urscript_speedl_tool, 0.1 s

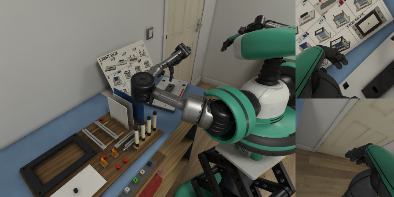R 515 422 1027, 0 100 0, -48 0 88, 96, tips 15 -12 123, 21 106 124, 4 106 125, -13 107 122, -28 104 102. L 99 519 892, -1 100 0, 79 1 -61, 66, tips 15 -7 124, 24 -87 125, 6 -87 125, -10 -40 66, -21 -39 59. Base. Camera 1554, 0 60 80, 100 1 0

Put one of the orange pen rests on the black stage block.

speedl(in_tool([0.000, 0.000, 0.000, 0.00, 0.00, 0.00]), a=5) # right
rq_move(0) # right
set_thumb([0.000, 0.000, 0.000]) # right
set_index([0.000, 0.000, 0.000]) # right
set_middle([0.000, 0.000, 0.000]) # right
set_ring([0.000, 0.000, 0.000]) # right
set_little([0.000, 0.000, 0.000]) # right
speedl(in_tool([-0.156, 0.007, -0.112, 0.00, 0.00, 0.62]), a=5) # left
rq_move(68) # left
set_thumb([0.000, 0.000, 0.000]) # left
set_index([0.000, 0.000, 0.000]) # left
set_middle([0.000, 0.000, 0.000]) # left
set_ring([0.000, 0.000, 0.000]) # left
set_little([0.000, 0.000, 0.000]) # left
set_base([0.000, 0.000, 0.00])
